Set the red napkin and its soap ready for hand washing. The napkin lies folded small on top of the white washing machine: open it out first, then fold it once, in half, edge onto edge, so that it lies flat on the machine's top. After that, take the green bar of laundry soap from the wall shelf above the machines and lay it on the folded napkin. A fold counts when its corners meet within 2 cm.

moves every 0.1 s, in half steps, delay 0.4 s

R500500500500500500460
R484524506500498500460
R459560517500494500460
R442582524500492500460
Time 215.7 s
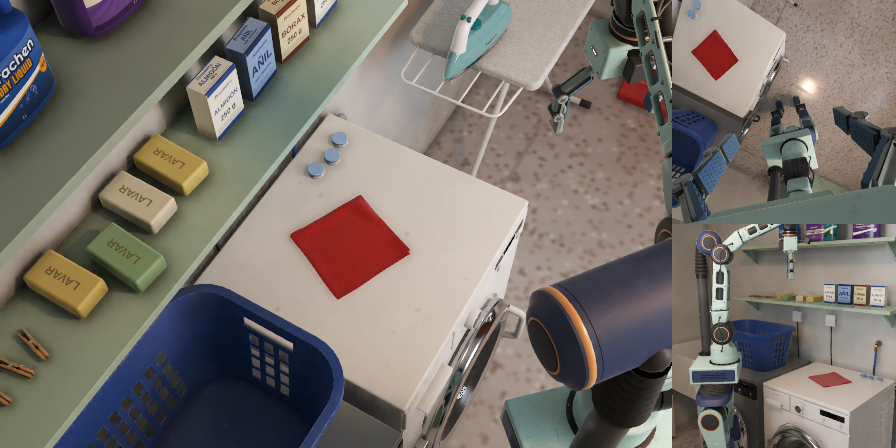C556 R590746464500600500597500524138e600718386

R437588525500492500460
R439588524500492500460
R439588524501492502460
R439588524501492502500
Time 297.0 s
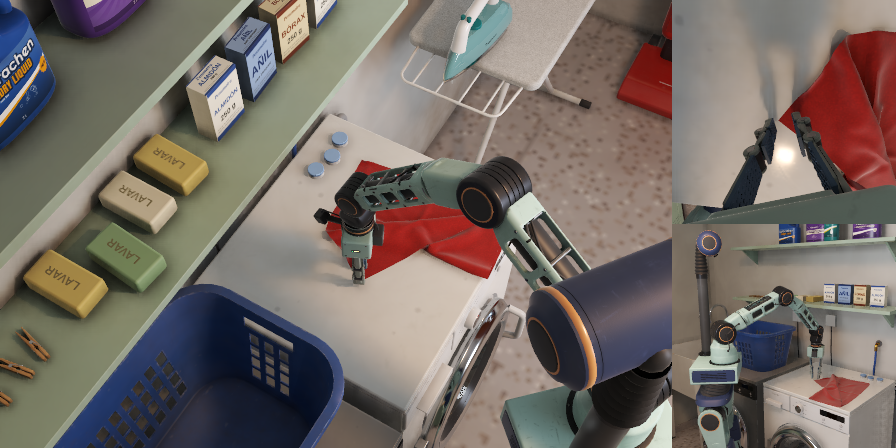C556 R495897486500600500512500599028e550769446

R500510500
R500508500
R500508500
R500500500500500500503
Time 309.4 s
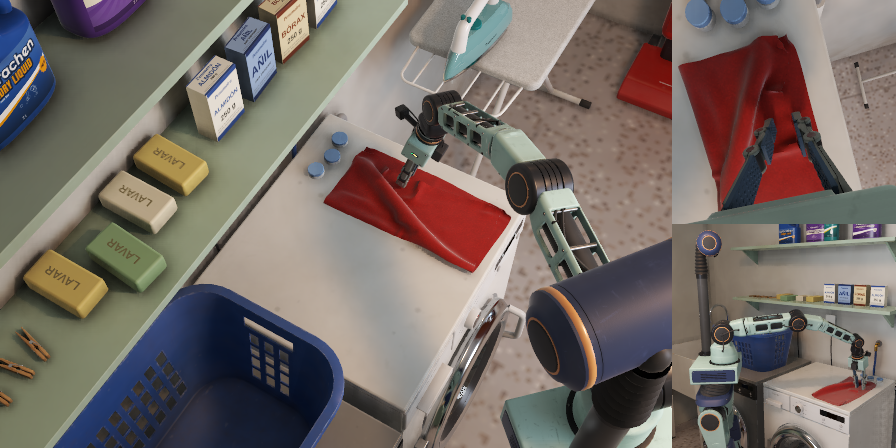C556 R524898551477597513552501586029e574797468

hold
hold
hold
hold
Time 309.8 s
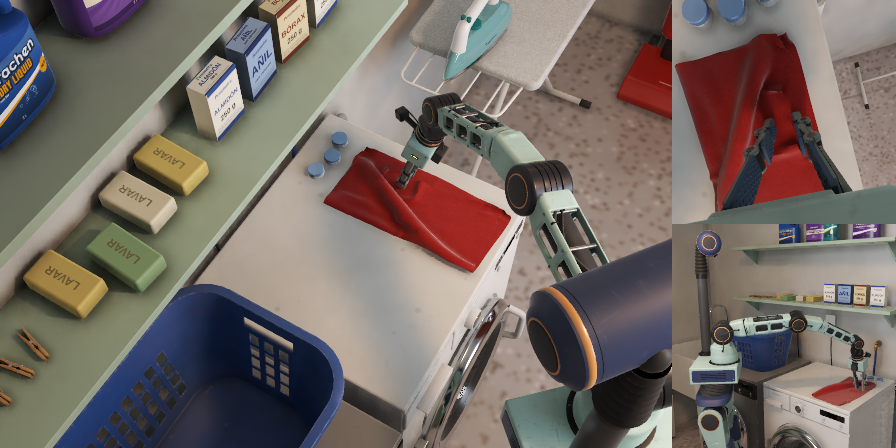C556 R524899551477597513552501586028e574798468

hold
R500502500500500500471
hold
hold
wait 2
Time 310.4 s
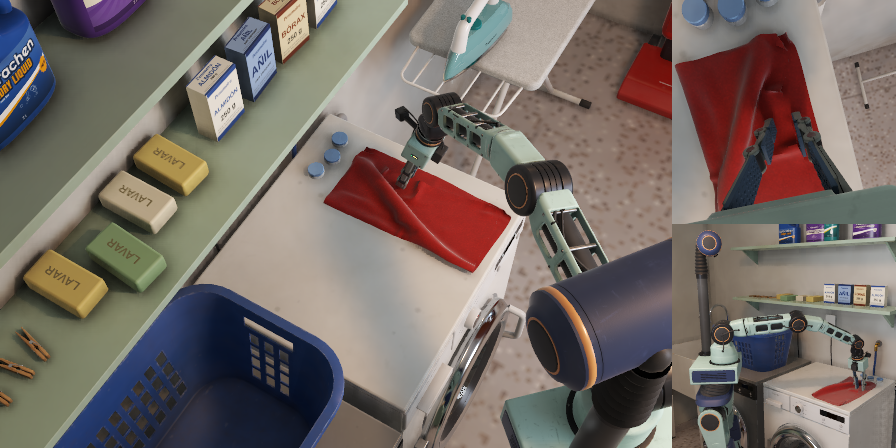C556 R524899551477597513552501586029e574798468

R500498500
R504480505
R507462508
R505468506
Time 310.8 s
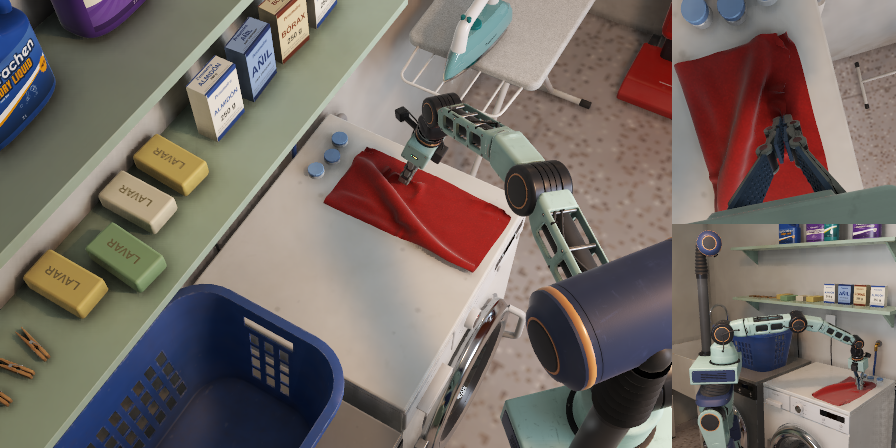C556 R524899551477597513552501586002e574798468

hold
hold
hold
hold
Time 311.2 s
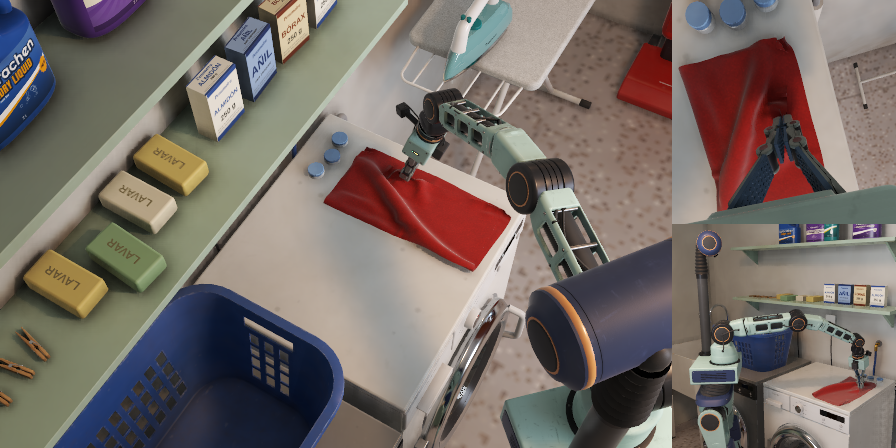C556 R524895552477597513552501586001e575796468

R505502506501500502500
R510506512504502505500
R512512511504502505500
R508514506
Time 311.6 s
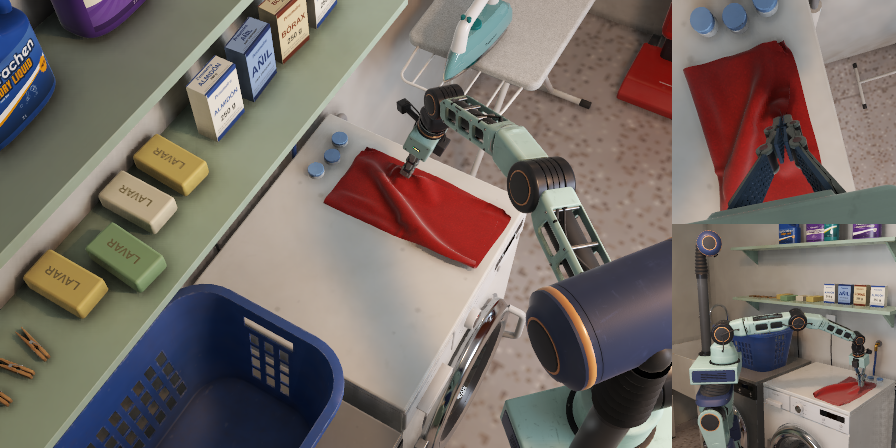C556 R524894552477597513552501586001e575796468

R504518505
R503518503
R501512502
hold
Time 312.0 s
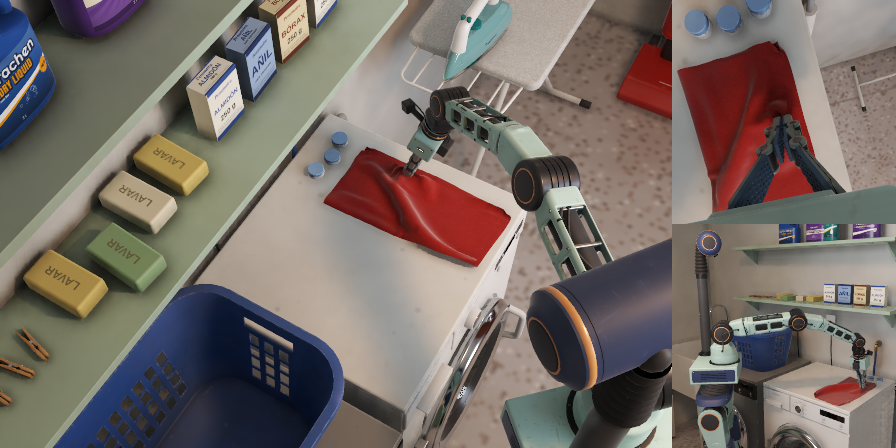C556 R526896554475596515552500585001e577796469

hold
hold
R510492502
R518486503501498502500
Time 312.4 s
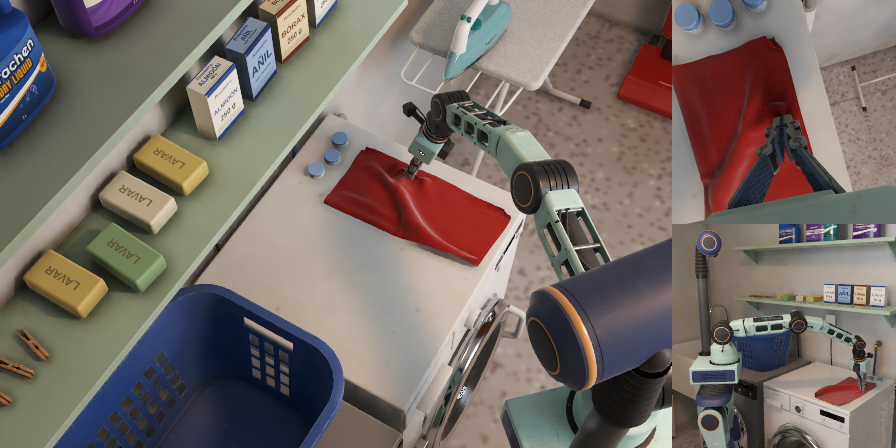C556 R527899554475596515552500585001e577798469

R523494502
R517508501
R508512501
hold
hold
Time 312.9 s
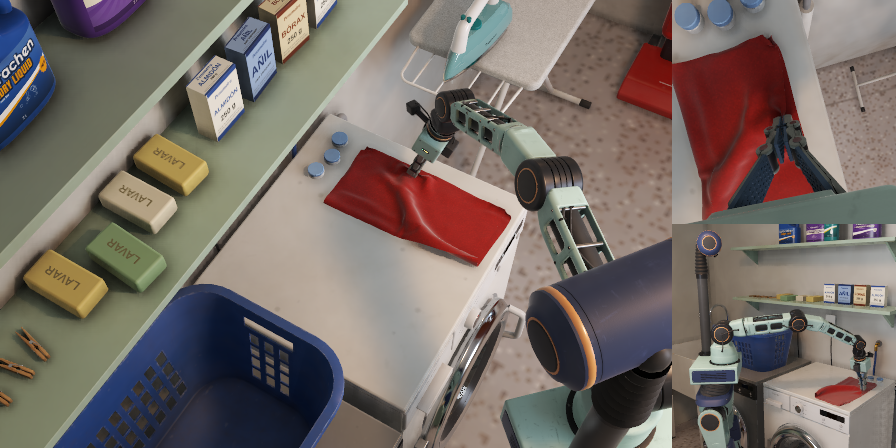C556 R530897555475595516552500586001e579796469

R500498500500500500516
R501498502
R505498506
R509498513
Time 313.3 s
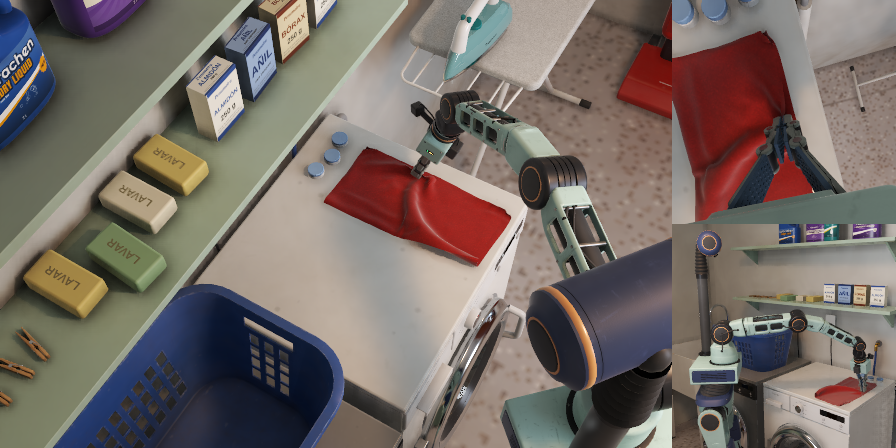C556 R531899555475595515552500586001e580796470

R511500519
R511496519
R508468512
R508440501500500497508
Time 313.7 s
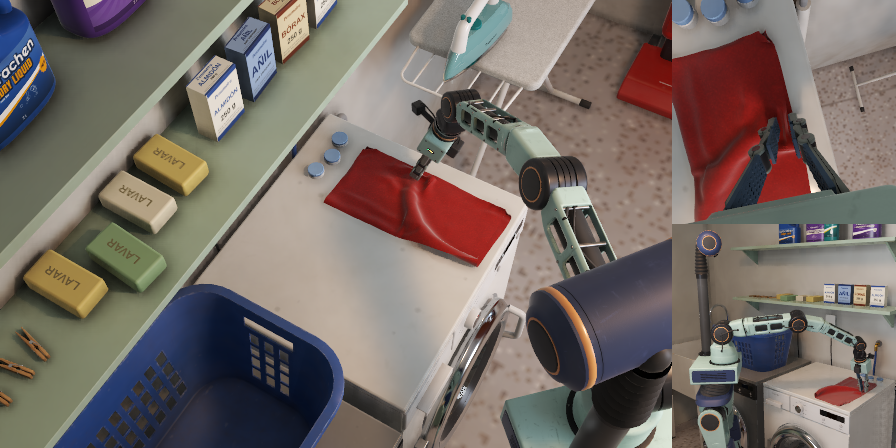C556 R532898556475596515552500586017e580797470

R530444477498500494500
R556468451494500490500
R571480441492502488500
R572482440492500488500
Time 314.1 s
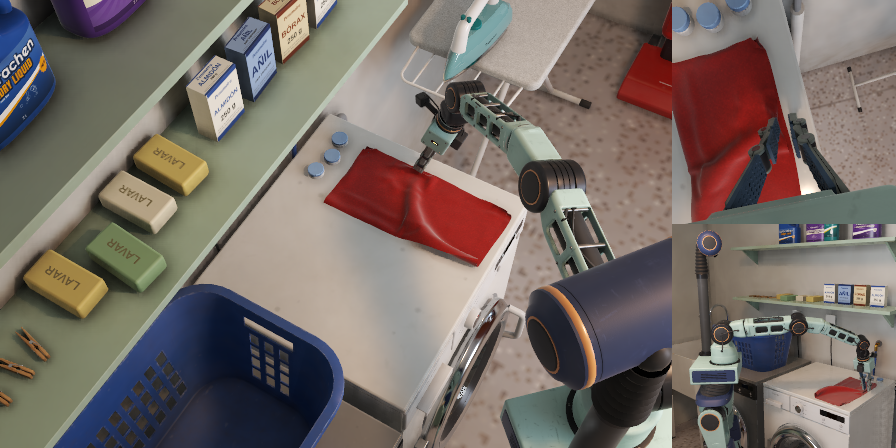C556 R534894559475596515552500586017e581800470

R572488440491500487500
R571492441491500487500
R568498444491500487500
R566502445491500489500
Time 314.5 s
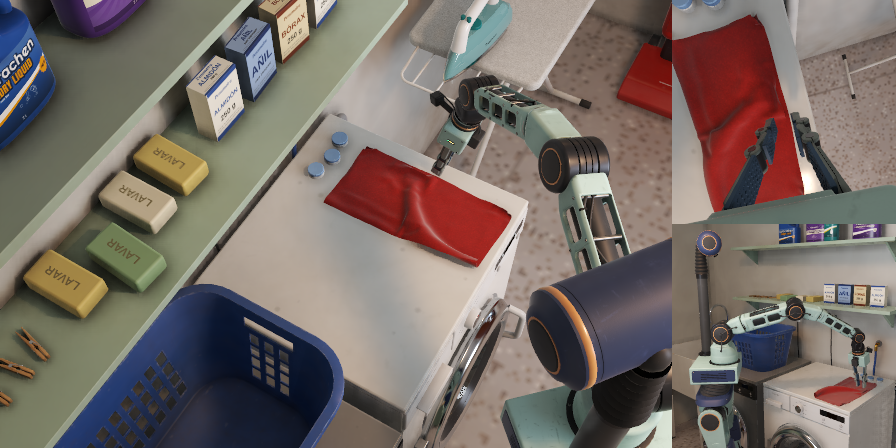C556 R546886549482598512553499585025e586781467

R562508446491500489500
R563510448492500488500
R562512449492500488500
R559510452491500489500
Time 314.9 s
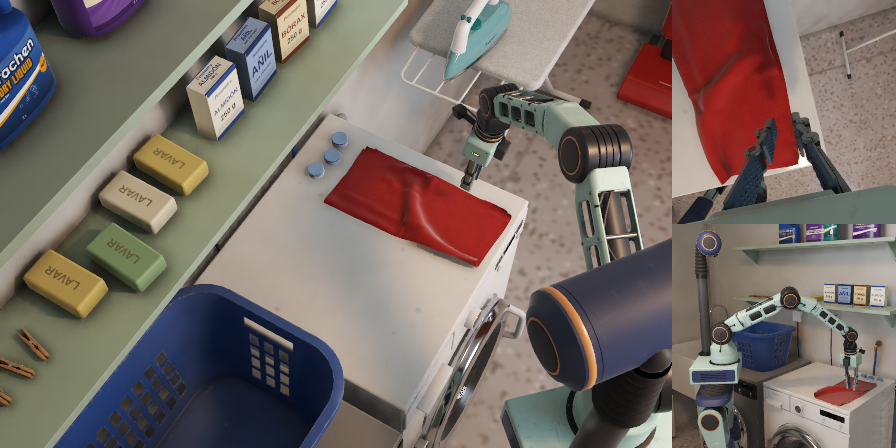C556 R561885536490599507552499585025e591767462

R538506470493500492500
hold
hold
hold
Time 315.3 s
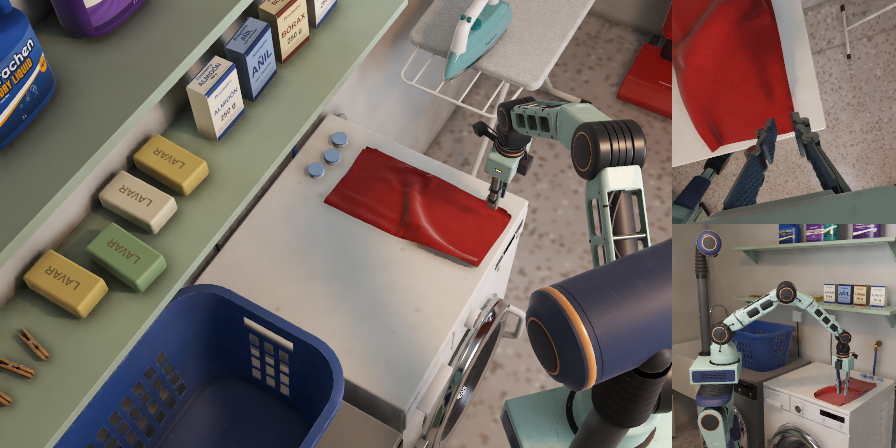C556 R574887525498600502553499585025e594761459

R495504494500484500500
R490506488500468500500
R488504486500462500500
R491504487500462500500
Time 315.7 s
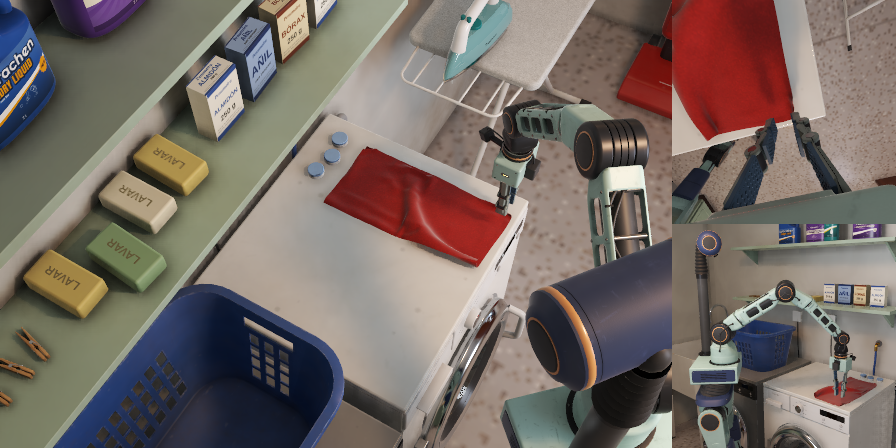C556 R578887523500600500553500585025e595759458

R490506485500462500500
R490506485500462500500
R488504486500462500500
R490504485500462500500
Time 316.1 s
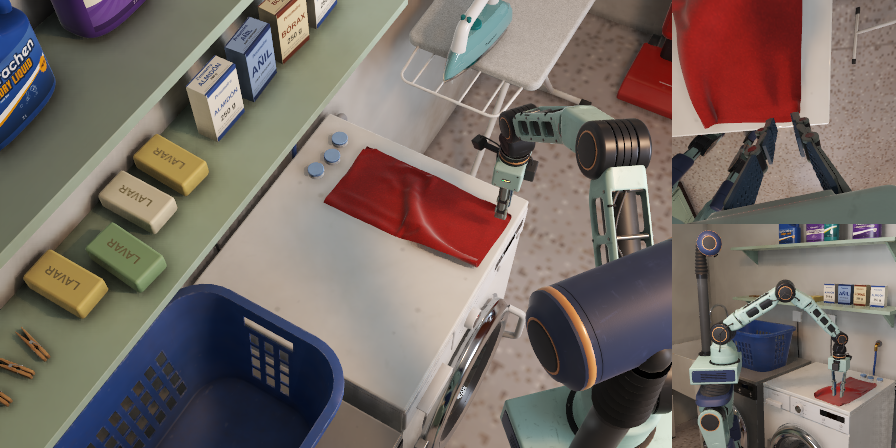C556 R576888520500600500532500595025e596759458

R488506486501462502500
R488506486501464502500
R490506485500464500500
R491504487500462500500
